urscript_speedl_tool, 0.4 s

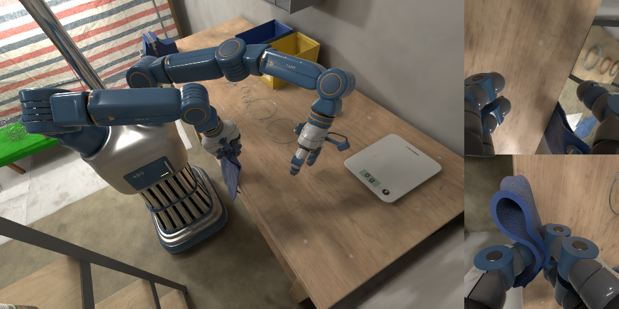R -82 529 415, 23 97 12, 85 -26 45, 0, tips 0 -12 116, 16 7 119, -16 7 119. L 120 536 354, -34 85 -40, -49 -53 -69, 69, tips 0 47 116, 15 -45 117, -15 -45 117. Camera 642, -12 80 59, 99 14 0

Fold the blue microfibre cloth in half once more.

speedl(in_tool([0.000, 0.080, 0.036, -0.09, 0.00, 0.00]), a=5) # right
rq_move(255) # right
set_thumb([0.000, 0.000, 0.000]) # right
set_index([0.000, 0.000, 0.000]) # right
set_middle([0.000, 0.000, 0.000]) # right
speedl(in_tool([0.000, 0.000, 0.000, 0.00, 0.00, 0.00]), a=5) # left
rq_move(100) # left
set_thumb([0.000, 0.000, 0.000]) # left
set_index([0.000, 0.000, 0.000]) # left
set_middle([0.000, 0.000, 0.000]) # left
